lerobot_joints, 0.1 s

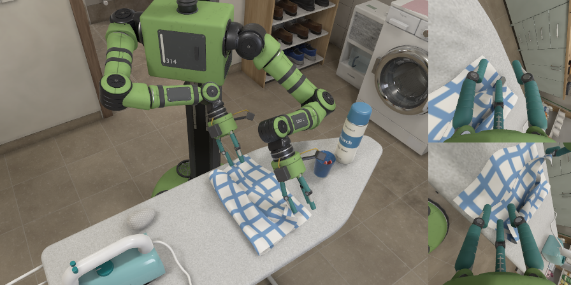R joints 82 -11 -106 111 -149 72 -3, 336 233 924, 46 53 -71, 47 54 70, 35. L joints 10 55 -11 122 16 -98 -18, 474 449 939, 47 53 -71, 46 53 71, 52. Torso joints 736. Camera 1092 338 1757, -69 -17 -71, -23 97 0
{"right_j1.pos": 81.7, "right_j2.pos": -10.5, "right_j3.pos": -106.1, "right_j4.pos": 110.7, "right_j5.pos": -148.6, "right_j6.pos": 71.9, "right_j7.pos": -3.4, "right_grip.pos": 34, "left_j1.pos": 10.4, "left_j2.pos": 55.2, "left_j3.pos": -11.1, "left_j4.pos": 122.3, "left_j5.pos": 15.7, "left_j6.pos": -97.8, "left_j7.pos": -18.0, "left_grip.pos": 51, "t1.pos": 735.6}

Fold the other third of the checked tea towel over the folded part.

{"right_j1.pos": 82.5, "right_j2.pos": -6.8, "right_j3.pos": -106.1, "right_j4.pos": 111.3, "right_j5.pos": -148.3, "right_j6.pos": 69.1, "right_j7.pos": -5.1, "right_grip.pos": 34, "left_j1.pos": 9.7, "left_j2.pos": 56.3, "left_j3.pos": -9.5, "left_j4.pos": 126.0, "left_j5.pos": 17.1, "left_j6.pos": -100.9, "left_j7.pos": -17.3, "left_grip.pos": 51, "t1.pos": 735.6}
